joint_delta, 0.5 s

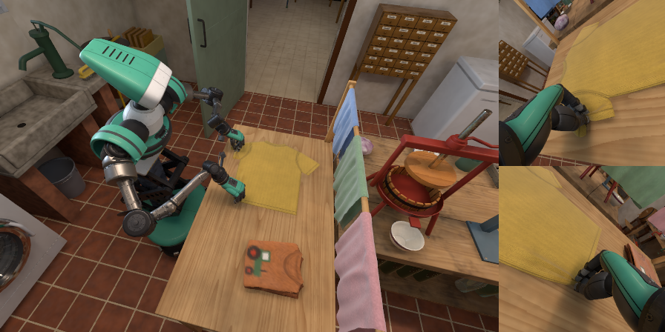R joints 67 49 -59 120 -142 84 -120, 538 -141 816, 1 0 -100, 100 0 1, 1, tips 15 37 125, 21 53 126, 4 52 125, -12 47 122, -28 49 109. L joints 62 50 -59 134 30 -106 86, 462 154 816, 1 0 -100, -93 -38 -1, 0, tips 15 -39 126, 21 -53 126, 4 -52 125, -13 -47 122, -28 -49 110. Torso joints 155. Base. Camera 686 -711 1732, -11 64 -76, 97 22 5

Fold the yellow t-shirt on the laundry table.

R514496507492520513488499t504534484i498480492m501491496r500500500l500500500 L541492519487553486469500t504465483i497520491m501509496r500500500l500500500 B500500500
